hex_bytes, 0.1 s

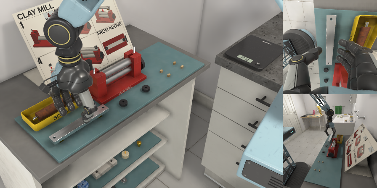R -181 648 711, 1 100 0, -72 1 70, 48, tips 0 -37 176, 30 35 178, 0 34 178, -30 35 178. Camera 736, 1 63 77, 100 -1 0

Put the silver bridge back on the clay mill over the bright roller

7FB803834800800800AF5800800800800800800800800800800800800
